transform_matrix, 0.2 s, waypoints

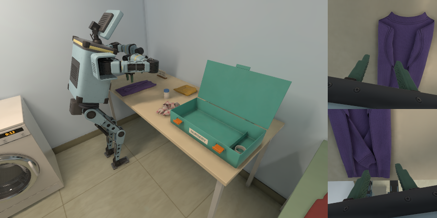R 300 -54 943, -1 7 -100, 17 -98 -7, 56. L 506 85 948, 1 7 -100, -21 -97 -7, 56. Base. Camera -323 -1409 1547, 50 67 -55, 79 -61 -2
right matrix: 0.985 0.173 -0.014 0.300 0.174 -0.982 0.068 -0.054 -0.002 -0.070 -0.998 0.943; gripper: 0.056
left matrix: 0.977 -0.212 0.011 0.506 -0.212 -0.975 0.070 0.085 -0.004 -0.071 -0.997 0.948; gripper: 0.056
base: 0.000 0.000 0.000

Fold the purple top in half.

right matrix: 0.955 0.298 -0.012 0.332 0.298 -0.953 0.058 -0.063 0.005 -0.059 -0.998 0.941; gripper: 0.059
left matrix: 0.935 -0.355 0.013 0.512 -0.355 -0.933 0.059 0.090 -0.009 -0.060 -0.998 0.942; gripper: 0.057
